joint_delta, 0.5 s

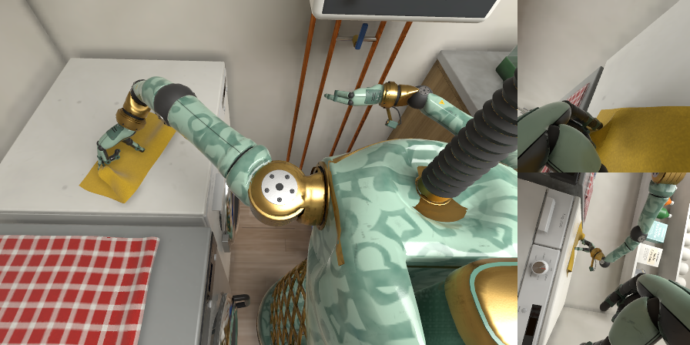R joints 54 36 119 86 136 38 48, 469 9 949, 64 64 -42, -52 77 38, 28, tips 13 11 104, 13 68 106, 5 37 62. L joints 105 47 1 44 -64 -72 115, 298 573 866, -15 10 -98, 64 -74 -18, 72, tips 14 24 97, 13 -85 105, 6 -37 63. Torso joints 663. Camera -115 217 1439, 56 -1 -83, 1 -100 2

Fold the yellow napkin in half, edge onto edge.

R500500500500500500500501t500500500i500501500m500500500 L502517504489506507476474t499481508i501496499m500500500
